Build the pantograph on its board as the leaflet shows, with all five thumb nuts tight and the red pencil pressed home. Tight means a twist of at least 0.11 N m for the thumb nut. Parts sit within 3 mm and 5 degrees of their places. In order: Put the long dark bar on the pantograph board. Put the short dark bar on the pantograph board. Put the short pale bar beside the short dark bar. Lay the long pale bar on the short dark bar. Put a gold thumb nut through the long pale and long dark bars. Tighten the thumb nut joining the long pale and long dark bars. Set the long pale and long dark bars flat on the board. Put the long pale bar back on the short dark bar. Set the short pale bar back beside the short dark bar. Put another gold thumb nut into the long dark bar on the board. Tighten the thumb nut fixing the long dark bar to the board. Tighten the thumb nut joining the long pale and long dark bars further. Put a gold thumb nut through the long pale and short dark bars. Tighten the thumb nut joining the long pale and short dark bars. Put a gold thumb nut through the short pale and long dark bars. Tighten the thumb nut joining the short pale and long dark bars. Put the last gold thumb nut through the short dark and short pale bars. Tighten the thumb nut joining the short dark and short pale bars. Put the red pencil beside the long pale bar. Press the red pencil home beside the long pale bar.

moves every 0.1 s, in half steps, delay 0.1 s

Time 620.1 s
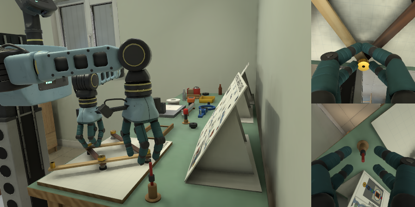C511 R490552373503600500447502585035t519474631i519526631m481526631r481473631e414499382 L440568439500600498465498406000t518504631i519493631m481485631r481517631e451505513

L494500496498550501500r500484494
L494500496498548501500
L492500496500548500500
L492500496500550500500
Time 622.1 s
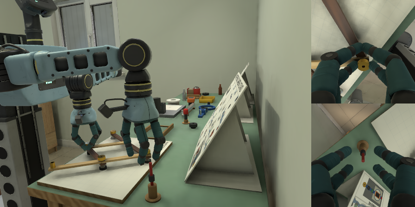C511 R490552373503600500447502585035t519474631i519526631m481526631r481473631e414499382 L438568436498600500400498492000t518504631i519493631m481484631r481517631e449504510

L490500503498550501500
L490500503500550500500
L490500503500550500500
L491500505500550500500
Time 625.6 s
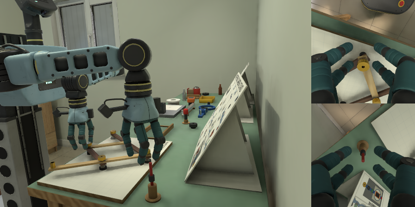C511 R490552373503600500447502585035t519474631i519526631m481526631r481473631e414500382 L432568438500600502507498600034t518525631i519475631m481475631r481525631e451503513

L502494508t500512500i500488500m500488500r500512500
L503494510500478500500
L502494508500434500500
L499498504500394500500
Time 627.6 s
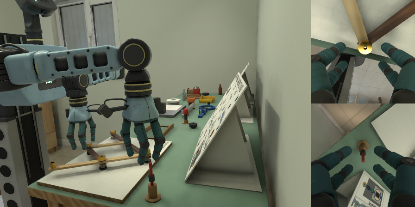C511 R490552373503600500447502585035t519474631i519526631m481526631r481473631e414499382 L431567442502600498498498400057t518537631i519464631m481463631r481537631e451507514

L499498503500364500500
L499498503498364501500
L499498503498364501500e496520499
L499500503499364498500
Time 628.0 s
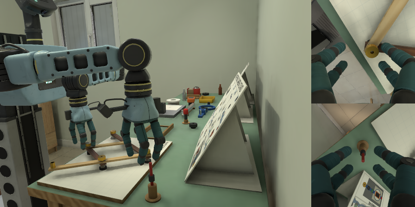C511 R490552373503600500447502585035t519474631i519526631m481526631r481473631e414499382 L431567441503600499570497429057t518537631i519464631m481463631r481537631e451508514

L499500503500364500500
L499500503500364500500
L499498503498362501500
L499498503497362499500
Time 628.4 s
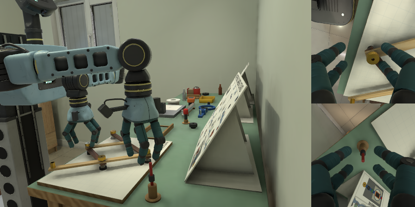C511 R490552373503600500447502585035t519474631i519526631m481526631r481473631e414499382 L431567440503600502600497500057t518537631i519464631m481463631r481537631e450512515

L499498503500362500500
L499500503500384500500t500495500i500505500m500505500r500495500
L499500504498422501500
L501500508497456499500t500491500i500508500m500508500r500492500
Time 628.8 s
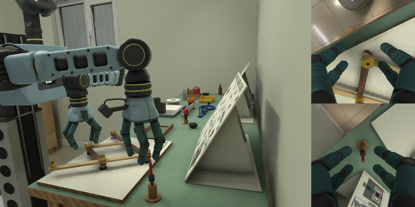C511 R490552373503600500447502585035t519474631i519526631m481526631r481473631e414499382 L432567439501600503577497564056t518536631i519464631m481464631r481536631e450514515

L501502510497476499500t500496499i500506499m500506499r500494499
L503500510500484500500t500496500i500505500m500504500r500496500
Lt500495500i500505500m500505500r500495500
Lt500496500
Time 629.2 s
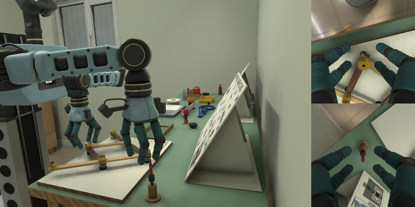C511 R490552373503600500447502585035t519474631i519526631m481526631r481473631e414499382 L433568440501600502561498579040t518528631i519472631m481471631r481529631e450515516

Li500504500m500504500
Lt500494498i500511497m500510498r500490498
Lt500498499i500504499m500503499r500497499
L499500503t500501500i500499500m500499500r500501500
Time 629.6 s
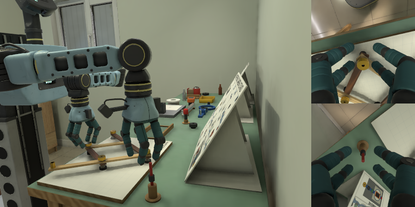C511 R490552373503600500447502585035t519474631i519526631m481526631r481473631e414499382 L433568440501600503560497580026t518522630i519480630m481479630r481522630e450515516

Lt500499500i500502500m500503500r500498500
L497502503t500497501i500502501m500503501r500498501
Lt500497501i500503501
Lt500497501i500503501m500503501r500497501
Lt500496500i500504500m500504500r500496500
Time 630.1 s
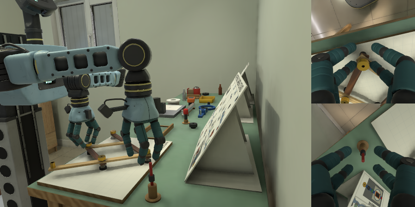C511 R490552373503600500447502585035t519474631i519526631m481526631r481473631e414499382 L433568441501600503560497580023t518520631i519482631m481481631r481520630e450516516

Lt500495500i500505500m500505500r500496500
Lt500495500i500505500m500501500r500501500
Lt500495500i500504500r500501500
Lt500495500i500505500
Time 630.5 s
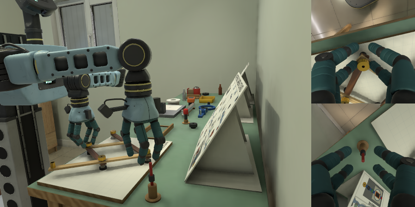C511 R490552373503600500447502585035t519474631i519526631m481526631r481473631e414499382 L433568441501600503560497580013t518515631i519486631m481483632r481519631e450516516

Lt500495500i500505500
Lt500495500i500505500
Lt500495500i500505500
Lt500495500i500504500
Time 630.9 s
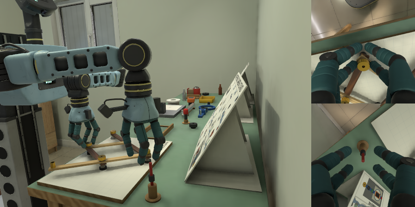C511 R490552373503600500447502585035t519474631i519526631m481526631r481473631e414499382 L433568441501600503560497580001t518509631i519492631m481482631r481520631e450516516

Lt500498499i500504498m500507498r500494499
Lt500495496i500510494m500512495r500488496
Lt500491495i500515492m500518493r500483494
Lm500517493
Lt500492496i500513493
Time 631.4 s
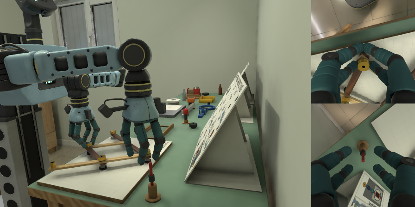C511 R490552373503600500447502585035t519474631i519526631m481526631r481473631e414499382 L433568441501600503560497580000t518506630i519495630m481484631r481518631e450516516

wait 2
L501498504498516501500
L502498506498532501500
L504498505500544500500
L504498505499548498500
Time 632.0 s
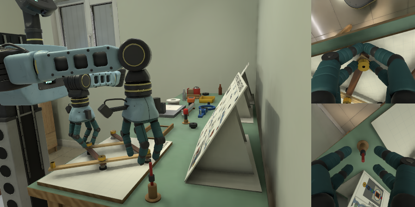C511 R490552373503600500447502585035t519474631i519526631m481526631r481473631e414499382 L433568441501600502566498575000t518506630i519495630m481485631r481518631e451515517

L506500504500548500500
L504500507500548500500
L506500506500548500500
L506498506500548500500
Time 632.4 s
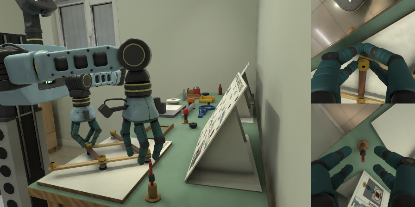C511 R490552373503600500447502585035t519474631i519526631m481526631r481473631e414499382 L433568441501600502584498554000t518506630i519495630m481485631r481518631e451514517

L506498504500550500500
L506498504500548500500
L505500503500548500500
L507500502498548501500
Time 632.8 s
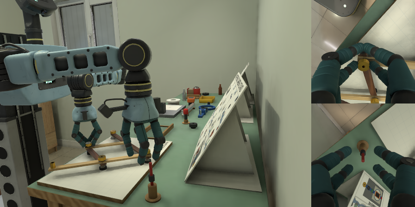C511 R490552373503600500447502585035t519474631i519526631m481526631r481473631e414499382 L434568442502600501596498528000t518506630i519495630m481485631r481518631e452513518

L507500502498548501500
L507498502500548500500
L507498502499548498500
L507500502499550498500
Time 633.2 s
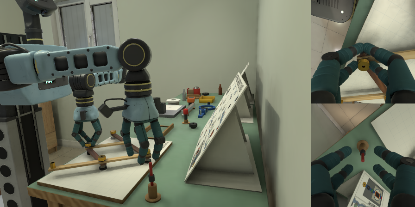C511 R490552373503600500447502585035t519474631i519526631m481526631r481473631e414499382 L435568443502600500600498504000t518506630i519495630m481485631r481518631e453512519

L507500502500550500500
L506500500500548500500
L504498499500548500500
L504498499500548500500
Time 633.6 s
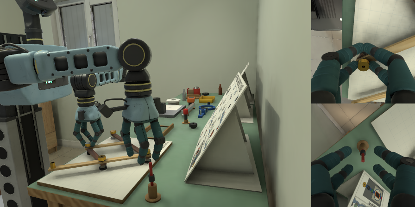C511 R490552373503600500447502585035t519474631i519526631m481526631r481473631e414499382 L436568443502600500596498471000t518506630i519495630m481485631r481517631e453511519

L504498499500548500500
L504498499500548500500
L503498497500548500500
L503498497500548500500
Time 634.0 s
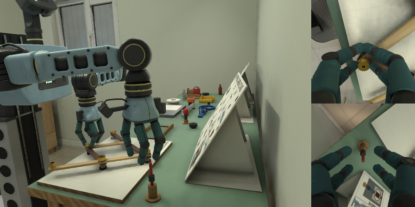C511 R490552373503600500447502585035t519474631i519526631m481526631r481473631e414499382 L437568443502600500584498446000t518506630i519495630m481485631r481517631e453509518

L503500497498548501500
L503500497498548501500
L503498497498548501500
L503498495500550500500
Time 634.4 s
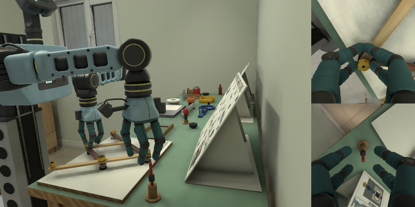C511 R490552373503600500447502585035t519474631i519526631m481526631r481473631e414499382 L438568442502600499568498427000t518506630i519495630m481485631r481518631e453509518

L503498495499550498500
L503498495499548498500e496504493
L501498496500548500500
L501498496500548500500
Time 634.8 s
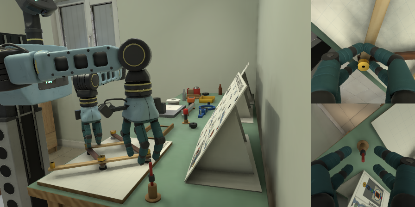C511 R490552373503600500447502585035t519474631i519526631m481526631r481473631e414499382 L439568442501600498541498409000t518506630i519495630m481485631r481517631e452508517

L500498494500548500500
L498500494498548501500
L498500494498548501500
L498500494498548501500
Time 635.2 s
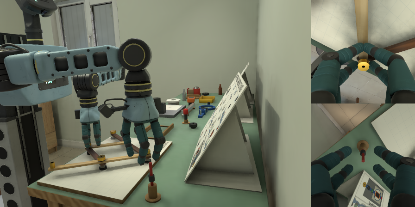C511 R490552373503600500447502585035t519474631i519526631m481526631r481473631e414499382 L440568441501600498514498401000t518506630i519495630m481485631r481517631e452508515

L496498495499548498500
L496498495499548498500
L496498495500548500500
L497498497500546500500
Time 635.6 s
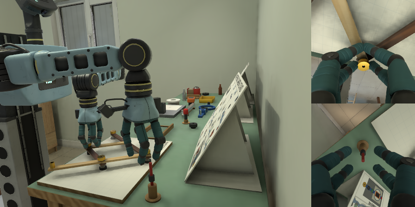C511 R491552373503600500447502585035t519474631i519526631m481526631r481473631e414499382 L440568440500600498486498401000t518506630i519495630m481485631r481517631e451507514

L496498499500534500500
hold
hold
hold
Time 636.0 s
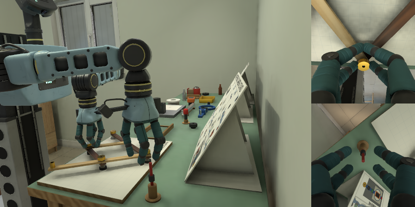C511 R490552373503600500447502585035t519474631i519526631m481526631r481473631e414499382 L440568439500600498466498406000t518506630i519495630m481485631r481518631e451507513

hold
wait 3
L498500501500514500500
L497500497500530500500
L494498496500544500500
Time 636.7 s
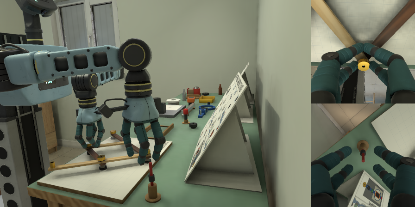C511 R491552373503600500447502585035t519474631i519526631m481526631r481473631e414499382 L440568439500600498463498407000t518506630i519495630m481485631r481518631e451507513

L494498496500548500500
L492498496498548501500
L492498496498548501500
L492498496498548501500
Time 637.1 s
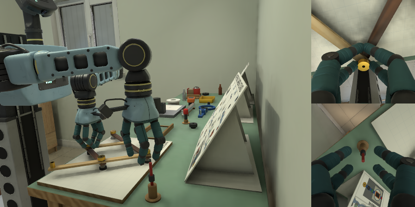C511 R490552373503600500447502585035t519474631i519526631m481526631r481473631e414499382 L440568438499600498440498420000t518506630i519495630m481484631r481518631e450506512

L493498498500548500500
L493498498500548500500
L491498499500548500500
L491498499500548500500
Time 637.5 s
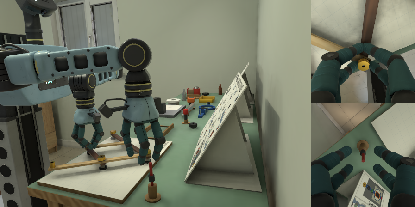C511 R491552373503600500447502585035t519474631i519526631m481526631r481473631e414499382 L439568437498600499420498440000t518506630i519495630m481485631r481517631e449506511

L491498499500548500500
L491498499500550500500
L492498501498550501500
L490498501498548501500
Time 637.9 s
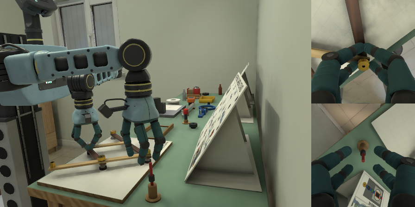C511 R490552373503600500447502585035t519474631i519526631m481526631r481473631e414499382 L439568436498600499406498465000t518506630i519495630m481485631r481517631e449505510

L490498503500548500500
L490498503500548500500
L489498504500548500500
L489498504500548500500
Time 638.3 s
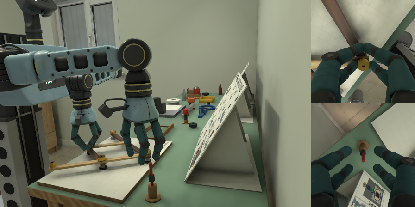C511 R490552373503600500447502585035t519474631i519526631m481526631r481473631e414499382 L438568436498600500400498493000t518506630i519495630m481484631r481517631e449505510

L490498503500548500500
L490498503500548500500r500485494
L491498505500548500500
L491498505500548500500
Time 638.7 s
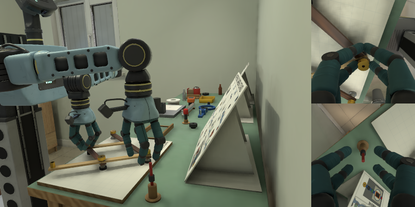C511 R491552373503600500447502585035t519474631i519526631m481526631r481473631e414499382 L437568435498600500402498522000t518506630i519495630m481484631r481517631e449505510

L492498507500548500500
L492498507500548500500
L492498507500548500500
L492498507500548500500
